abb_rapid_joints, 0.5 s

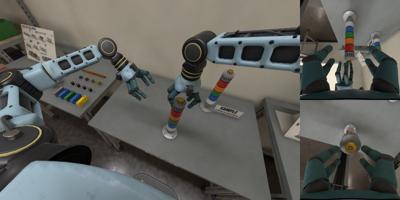R joints 125 5 -117 88 128 -72 140, 434 33 347, -1 0 -100, 31 -95 0, 50, tips 19 -33 131, 19 33 131, -19 33 131, -19 -33 131. L joints 62 73 -59 108 121 -71 -150, 449 201 336, 3 -70 -72, 100 4 0, 80, tips 19 48 131, 19 -48 131, -19 -48 131, -19 48 131. Torso joints 754. Base. Camera 123 33 709, 57 26 -78, 41 -91 0
T_ROB_R: MoveAbsJ [124.7,4.8,-117.3,88.1,127.7,-71.5,140.1], vmax, fine, tool0;
T_ROB_R: g_MoveTo 50.3;
T_ROB_R: Set_thumb [18.6,-33.1,130.6];
T_ROB_R: Set_index [18.6,33.4,130.8];
T_ROB_R: Set_middle [-18.6,32.9,130.7];
T_ROB_R: Set_ring [-18.6,-33.0,131.0];
T_ROB_L: MoveAbsJ [62.0,72.9,-59.2,107.8,120.7,-71.3,-149.9], vmax, fine, tool0;
T_ROB_L: g_MoveTo 79.7;
T_ROB_L: Set_thumb [18.9,47.8,131.0];
T_ROB_L: Set_index [18.6,-48.1,131.2];
T_ROB_L: Set_middle [-18.6,-47.8,131.4];
T_ROB_L: Set_ring [-18.6,47.9,131.1];
Set_torso [754.4];
Set_base [0.0,0.0,0.0];

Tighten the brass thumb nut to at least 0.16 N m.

T_ROB_R: MoveAbsJ [129.0,12.7,-115.8,93.2,128.6,-75.7,131.2], vmax, fine, tool0;
T_ROB_R: g_MoveTo 50.7;
T_ROB_R: Set_thumb [18.7,-33.3,130.6];
T_ROB_R: Set_middle [-18.6,33.3,130.7];
T_ROB_R: Set_ring [-18.6,-32.7,131.2];
T_ROB_L: MoveAbsJ [62.1,72.8,-59.2,107.8,120.7,-71.3,-149.8], vmax, fine, tool0;
T_ROB_L: g_MoveTo 80.0;
T_ROB_L: Set_index [18.6,-47.9,131.2];
T_ROB_L: Set_middle [-18.6,-48.0,131.3];
T_ROB_L: Set_ring [-18.6,48.1,131.1];
Set_base [-0.1,-0.1,0.0];
